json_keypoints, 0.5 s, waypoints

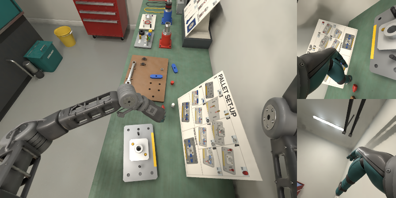R 605 -151 1692, 90 23 -37, 38 -1 92, 96, tips 15 -12 123, 21 106 124, 4 106 125, -13 107 122. L 472 -12 1013, 38 -20 -90, 49 87 1, 17, tips 15 -24 124, 15 -70 126, 6 -43 74, -10 -40 66. Base. Head 6 60. Camera 226 7 1598, 49 5 -87, 11 -99 0
{"right": {"points": [496.5, -178.7, 1736.4, 582.4, -150.5, 1638.5, 626.7, -151.7, 1745.7], "thumb": [15.0, -12.0, 123.1], "index": [21.1, 105.7, 124.2], "middle": [4.0, 106.4, 125.3], "ring": [-12.5, 106.7, 121.6]}, "left": {"points": [426.3, 12.2, 1120.7, 481.4, 4.5, 1012.8, 463.4, -28.0, 1012.3], "thumb": [15.1, -24.2, 124.2], "index": [15.4, -69.5, 125.7], "middle": [6.4, -43.3, 73.9], "ring": [-9.8, -40.2, 65.6]}, "base": [0.0, 0.0, 0.000], "head": [0.110, 1.050]}

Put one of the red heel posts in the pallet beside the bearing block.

{"right": {"points": [496.5, -178.7, 1736.5, 582.3, -150.5, 1638.6, 626.6, -151.6, 1745.8], "index": [21.1, 105.6, 124.3], "ring": [-12.6, 106.7, 121.6]}, "left": {"points": [462.9, -44.4, 1097.8, 536.9, -24.3, 1003.6, 537.7, -62.4, 1003.8], "thumb": [14.7, -23.6, 124.2], "index": [15.2, -70.3, 125.8], "middle": [6.4, -43.3, 74.1], "ring": [-9.8, -40.3, 65.8]}, "base": [0.2, 0.0, 0.000]}
